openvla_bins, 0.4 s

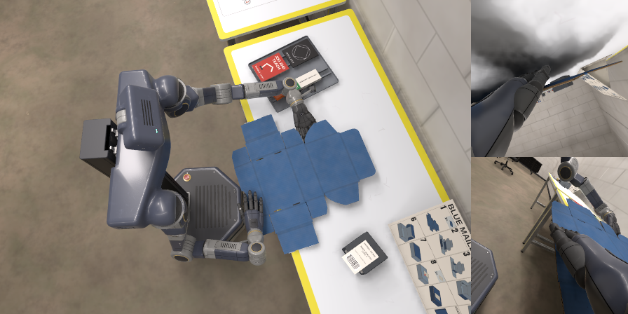R 59 257 1594, 0 3 100, -8 -100 3, 28, tips 55 104 74, 27 142 100, 4 153 102, -18 145 97, -40 121 87. L 340 -123 1543, 36 50 -79, -14 -80 -58, 29, tips 56 -104 74, 26 -142 100, 4 -154 102, -18 -145 97, -40 -123 85. Base. Camera 2353, -10 -33 -94

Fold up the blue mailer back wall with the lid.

152 91 114 132 137 152 76 128 128 128 128 128 128 128 128 128 128 128 128 129 129 126 127 128 128 128 128 128 77 128 128 128 128 128 128 128 128 128 128 128 128 128 128 128 128 128 128
